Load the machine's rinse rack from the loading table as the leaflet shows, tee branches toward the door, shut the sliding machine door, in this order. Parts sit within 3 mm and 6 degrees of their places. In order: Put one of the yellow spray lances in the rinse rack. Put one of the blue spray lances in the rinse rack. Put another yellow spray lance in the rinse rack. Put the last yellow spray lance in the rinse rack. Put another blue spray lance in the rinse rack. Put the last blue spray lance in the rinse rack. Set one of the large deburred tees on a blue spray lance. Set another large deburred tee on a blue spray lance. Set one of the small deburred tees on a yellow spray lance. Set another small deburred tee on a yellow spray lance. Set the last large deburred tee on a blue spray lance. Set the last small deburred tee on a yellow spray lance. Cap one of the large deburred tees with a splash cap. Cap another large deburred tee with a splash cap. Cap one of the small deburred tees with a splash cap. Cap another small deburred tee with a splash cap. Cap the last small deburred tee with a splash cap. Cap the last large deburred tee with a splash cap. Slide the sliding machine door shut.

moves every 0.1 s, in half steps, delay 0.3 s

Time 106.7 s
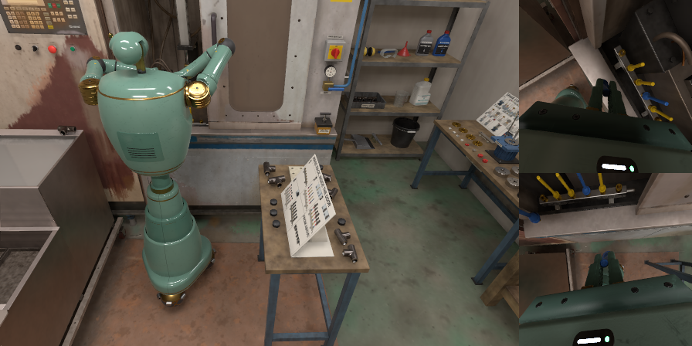C537 R395703677492591542598499519011e459615660 L334715710468591526564500577011e285647669

L481526570
L478530568
L473532563
L467536556
L466538547
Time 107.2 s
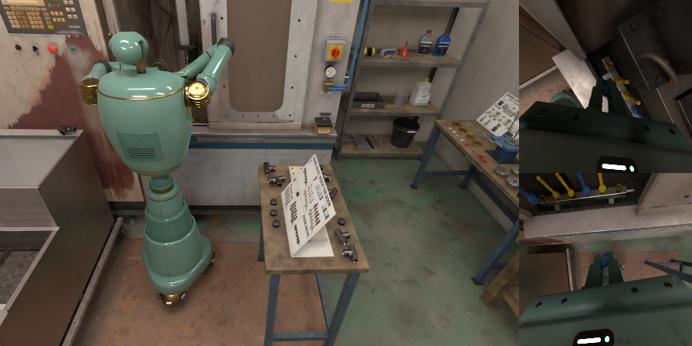C537 R395703677493591542598499519011e459615660 L330720726468591525563501577011e291652671

L466538535
L475530523
L485520514
L494512504
hold
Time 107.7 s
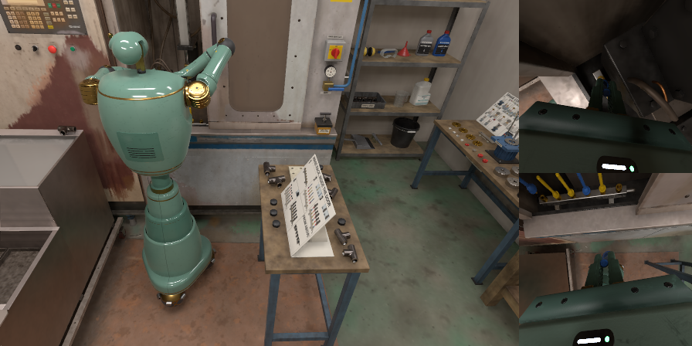C537 R395703677493591542598499519011e459615660 L322728740468591526563500577011e295659672

hold
L498506499
hold
L500510500
L500512500
L499514497
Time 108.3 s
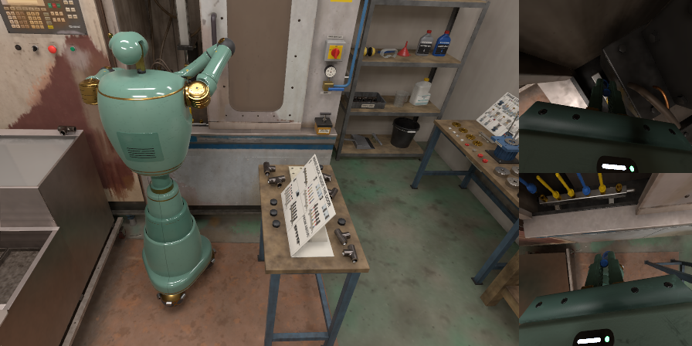C537 R395703677493591542598499519011e459615660 L320730742468591526564500577011e296660672

L499514497
L499516497
L499516497
L499516497
L497518497
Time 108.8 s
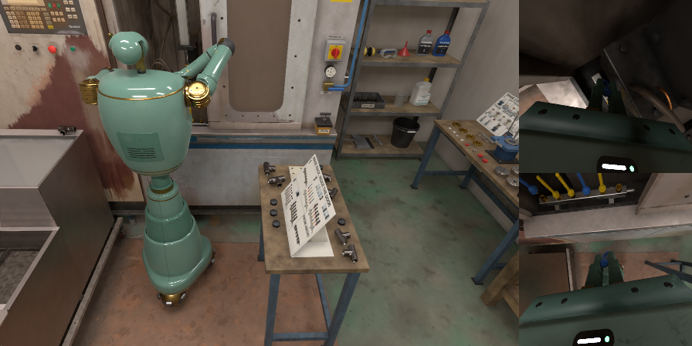C537 R395703677493591542598499519011e459615660 L320732742468591526564500577011e296661672

L497518497
L498516499
L498514499
L500516500
L497518501
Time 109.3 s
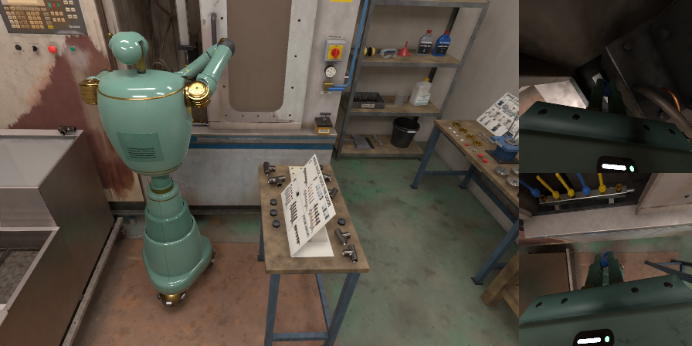C537 R395703677493591542598499519011e459615660 L319735742468591526564500577011e296663671

L500516500
L501514498
L501516498
L501516498
L500518500
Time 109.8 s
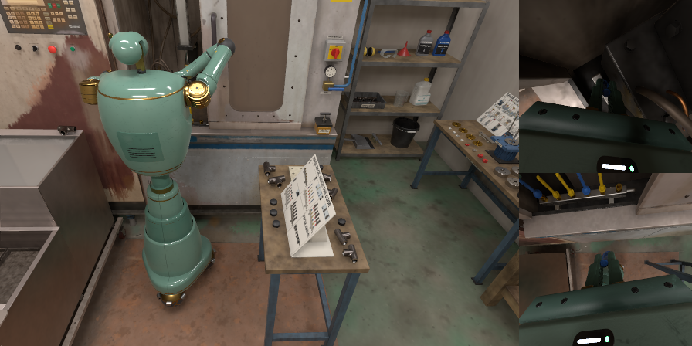C537 R395703677493591542598499519011e459615660 L319738742468591526564500577011e297665671

L500518500
L498518499
L498516499
L498514499
L498518499
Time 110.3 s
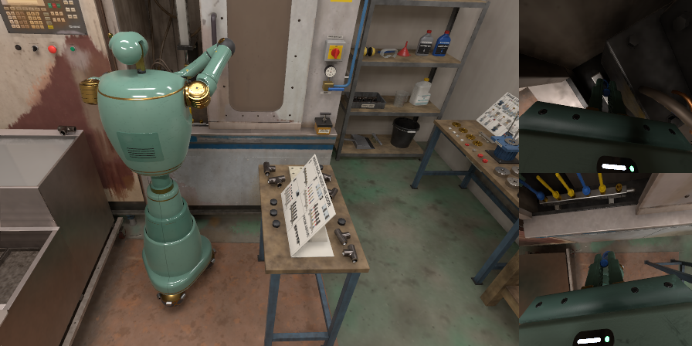C537 R395703677493591542598499519011e459615660 L319742742468591526564500577011e298667671

L496520499
R499502502 L498502499
hold
hold
hold
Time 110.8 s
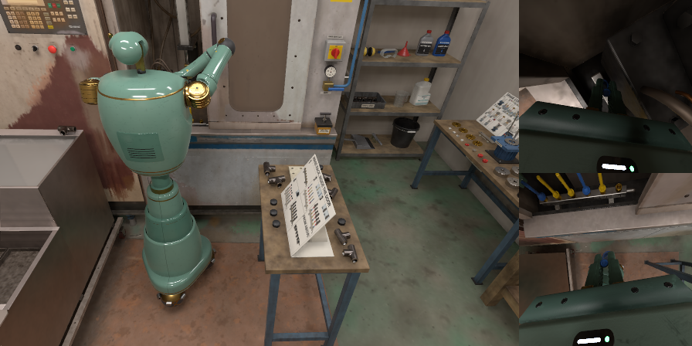C537 R395703676492591542598499519011e459615660 L319743742468591527564500577011e298668671

hold
hold
L496502499500498500515
L496502499500498500511
hold
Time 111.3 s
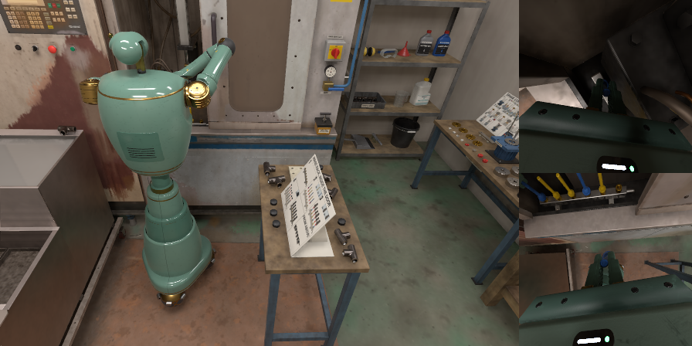C537 R395703677492591542598499519011e459615660 L319743742468591526564500577011e298668671

hold
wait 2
L501498498
L503486499
L500468500
L503454499
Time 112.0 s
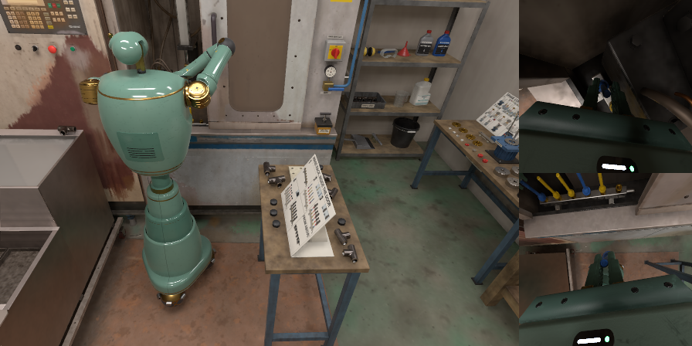C537 R395703677493591542598499519011e459615660 L319742742468591526563500578022e298668671

L510444491
L518442479
L529448466
L537460456499502502500
L540470448499508502500
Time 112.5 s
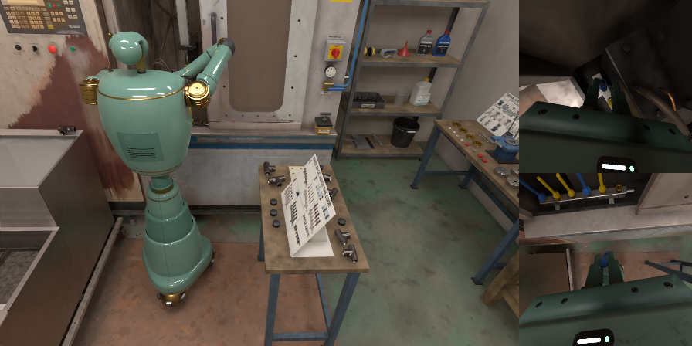C537 R395703677493591542598499519011e459615660 L320732741468591526563500577022e295660672

L539476439500514500500
L529482432500520500500
L522484425498524499500
R499506502500504500500 L518486421498528499500e460482486
R500508506500508500500 L516488421500530500500
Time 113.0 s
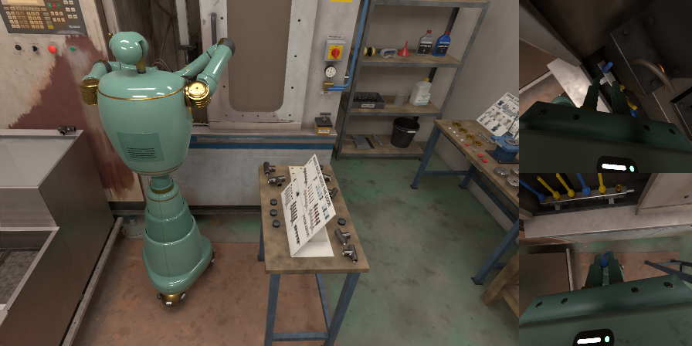C537 R395703677492591542598499519011e459615660 L329720729469591529568500574022e290650671

R499512515500514500500 L512488424500530500500
R499514521500522500500 L506490424497528501500
R497512527502528501500 L491492431497530501500
R497514531502530501500 L475492440499532502500
R495514532500532500500 L457496447498532499500
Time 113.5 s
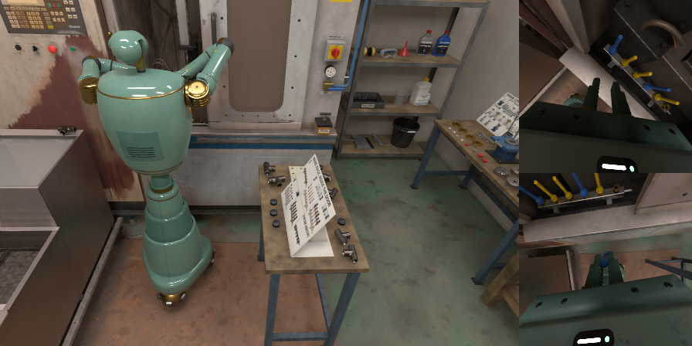C537 R395704678495591542599500513011e458615661 L334714709478590536584499554022e280644667

R496514530501534498500 L446498449498532499500
R496516530503532499500 L439500451498532499500
R497516531502532501500 L440498453500532500500
R497516531500532500500 L447498458499530502500e425508424
R497514531500532500500 L455498465499526502500
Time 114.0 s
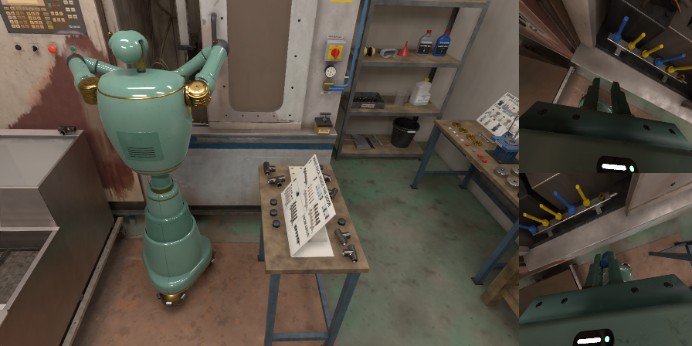C537 R394706687507591542599499484011e451618665 L326711693488591541596500528022e264641657

R497514531502532501500 L466500475498518499500
R499514533502532501500 L480500484500510500500
R499518532500532500500 L491504490
R497518531502532501500
R496516528502532501500
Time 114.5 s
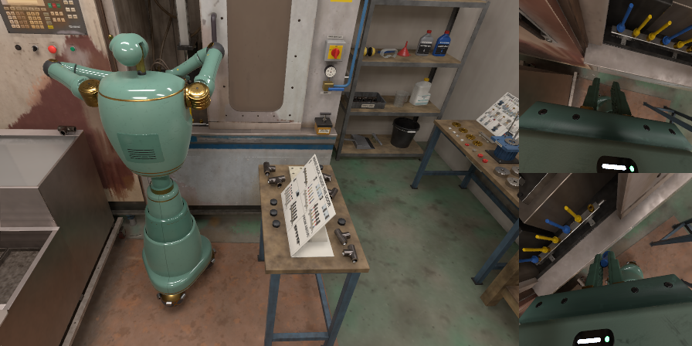C537 R393709695519590538590500456011e444623668 L313709683499591542600500503022e246642639

R498516529500532500500
R501518534500528500500 L500506500
R502520543502522501500
R506522553502514501500
R511524564502508501500
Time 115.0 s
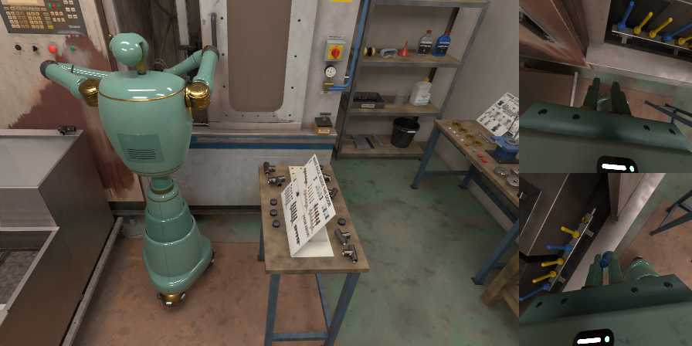C537 R393712703529590532574500433011e437628671 L311709682499591542600500501022e244642637

R516526569
R518526574
R519528577
R519530577
R523534572
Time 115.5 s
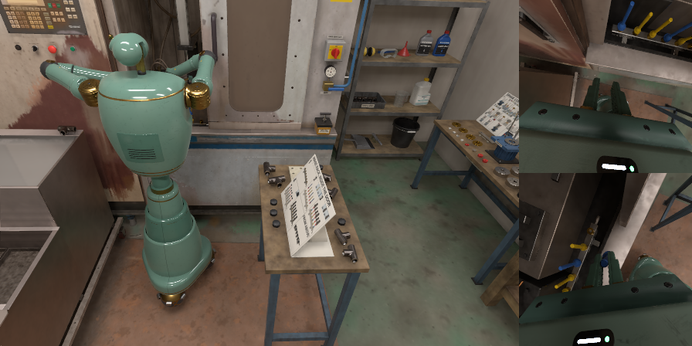C537 R395717718534590527562500422011e433635673 L311709682499591542600500501022e245642637

R528538565
R532540552
R533540539
R525532526
R516522514
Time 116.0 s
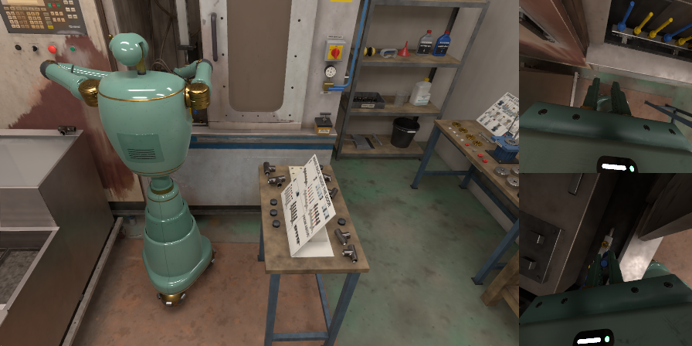C537 R400724738533590527562500422011e427647675 L311709682499591542600500501022e245642637

R508512507
hold
hold
hold
hold
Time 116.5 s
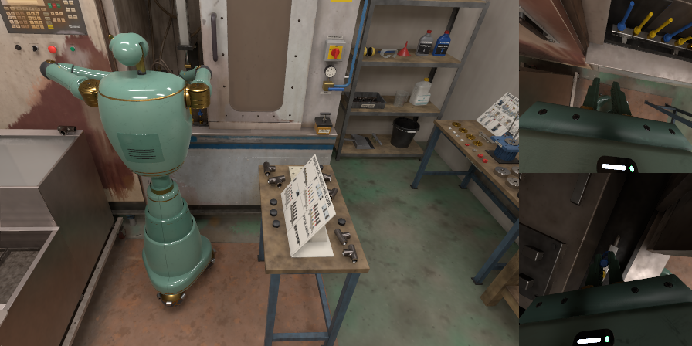C537 R406731745533590527563501422011e426655675 L311709682499591542600500501022e245642637

R499506497
R499508497
R501512498
R500514500
R500514500
R501514498
R501516498
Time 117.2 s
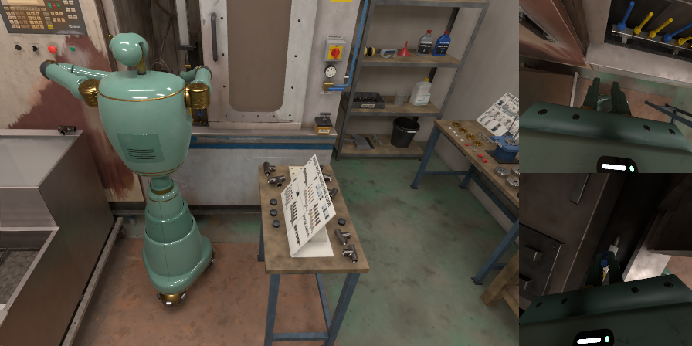C537 R406732744533590527563501422011e426655675 L311709682499591542600500501022e245642637

R503516499
R501516498
R501514498
R501514498
R501516498
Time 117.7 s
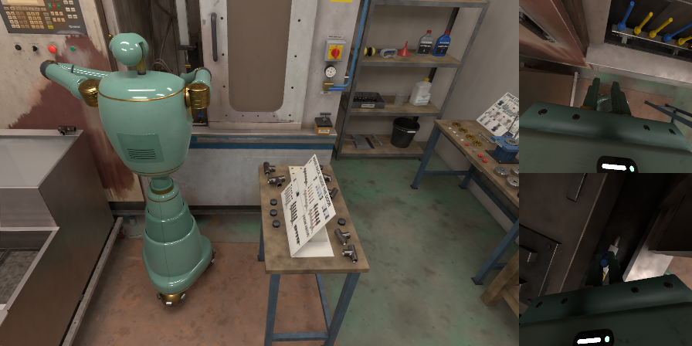C537 R406734744533590528563501422011e425657674 L311709682499591542600500501022e245642637

R501518498
R501516498
R501516498
R500516500
R500516500
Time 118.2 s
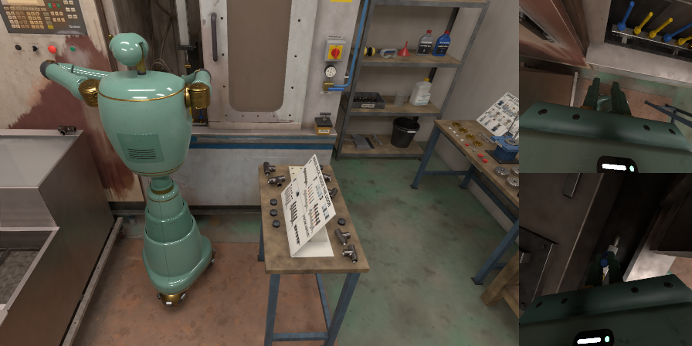C537 R406737744533590527563501422011e425659674 L311709682499591542600500501022e245642637

R501516498
R501514498
R501514498
R500514500
R501516498
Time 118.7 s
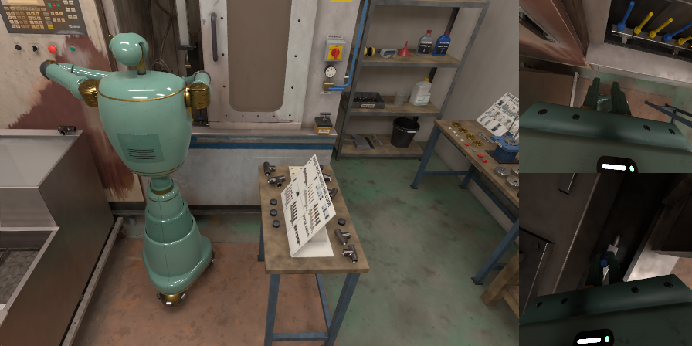C537 R406740744533590528563501422011e424662674 L311709682499591542600500501022e245642637

R501516498
R503516499
R501518498
R501518496
R501502498500500500500 L502502501
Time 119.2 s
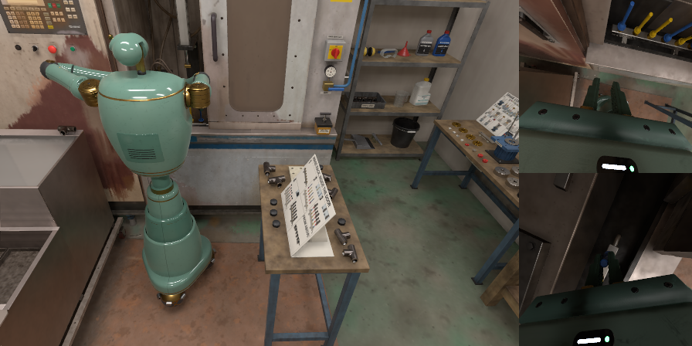C537 R406742744533590527563500422011e423664674 L311709682499591542600500501022e245642637

hold
L501502498
hold
hold
hold
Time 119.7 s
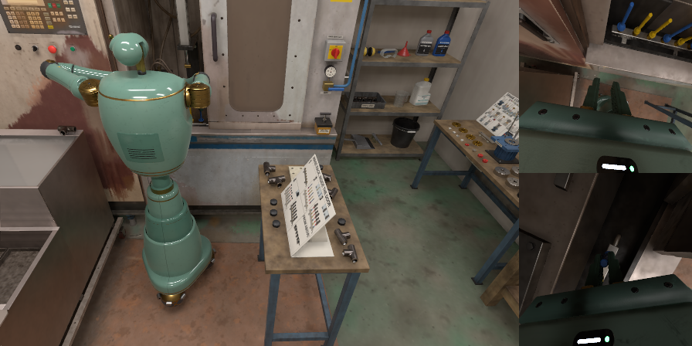C537 R406742745533590527563500422011e423664673 L311708682499591542600500501022e245642637

R501500498
hold
hold
hold
R501502498500500500519
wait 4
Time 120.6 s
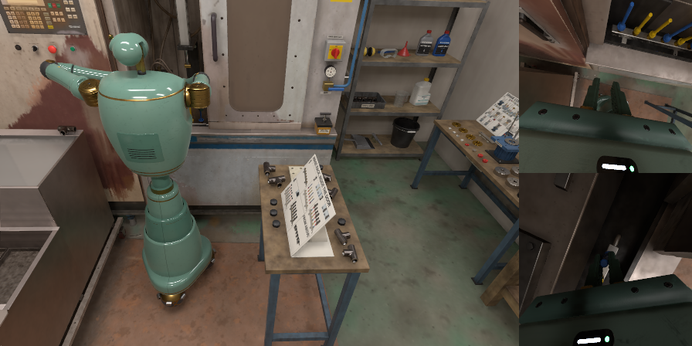C537 R406742745533590527563500422026e423664673 L311708682499591542600500501022e244642637

hold
hold
R501496498
R501486496
R501466496
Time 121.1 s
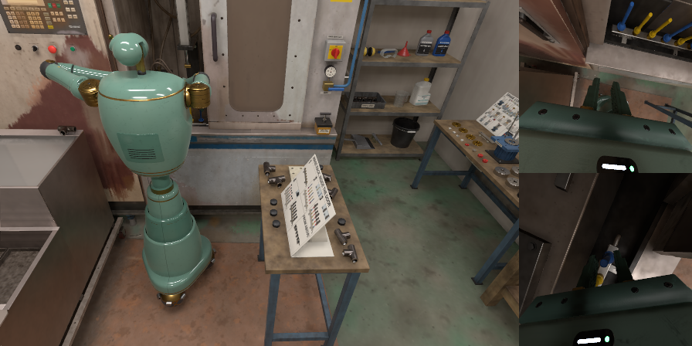C537 R406742744533590527563500422030e423664673 L311708682499591542600500501022e244642637

R501450496
R493440491
R481440481500502500500
R468450465
R457464453500498500500
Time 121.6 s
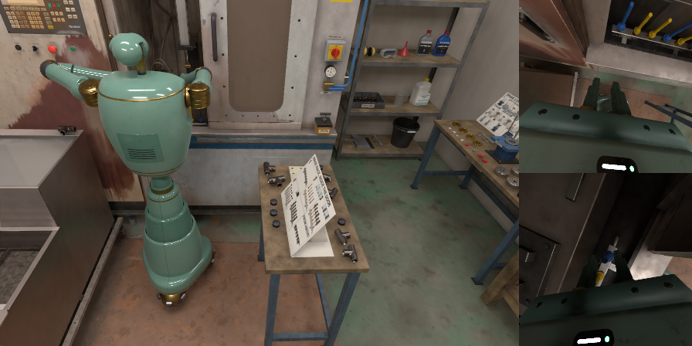C537 R406734744533590527563500422030e426657674 L311708682499591542600500501022e244642637

R461476442498492499500
R471484432498486499500
R483494424500480500500
R490504420500474500500
R493508419498472499500
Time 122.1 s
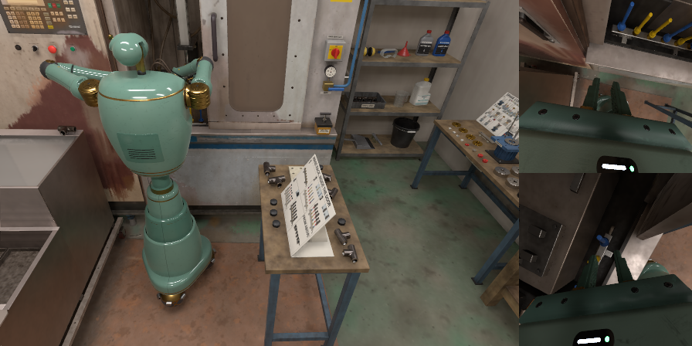C537 R397721732533590529566500425030e429643674 L311708682499591542600500501022e244642637

R491508418496470499516
R491506418497470501500
R492506421497470501500
R498508429498470499500
R508508437498470499500
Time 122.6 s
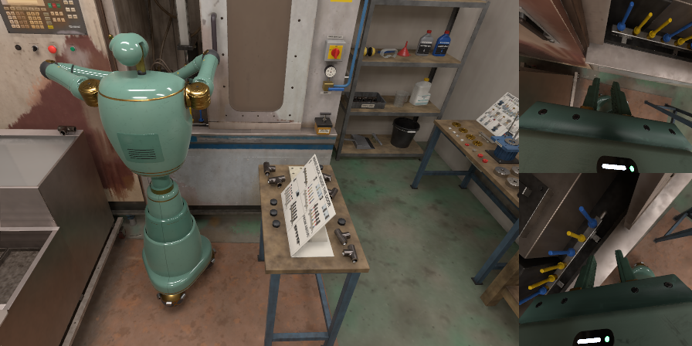C537 R395720713526590535581500441035e438633672 L311708682499591542600500501022e244642637

R521510448496468501500
R532512458496468501500
R538514465496468501500
R539514467496468499500
R537512467496468499500
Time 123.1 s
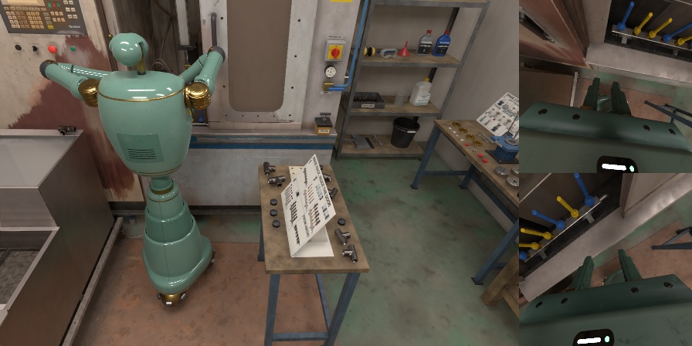C537 R397720695513591540595500469046e446628669 L311708682499591542600500501022e244642637

R537512467494468500500e562500475
R539510467494466500500e571510472
R540510465496466501500e575516467
R539512463497468501500e573520462
R538512465496470499500e572524458
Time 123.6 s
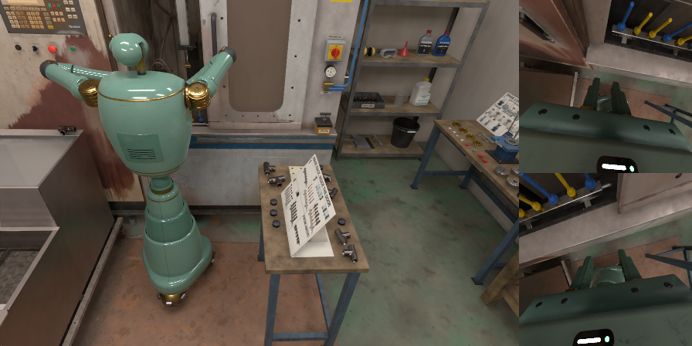C537 R407722686501592538600499499046e461626664 L311708682499591542600500501022e244642637

R532510469496472499500e566524458
R529510472496474499500e557524459
R522510480498482499500
R513508488499490502500e526514480
R505506493
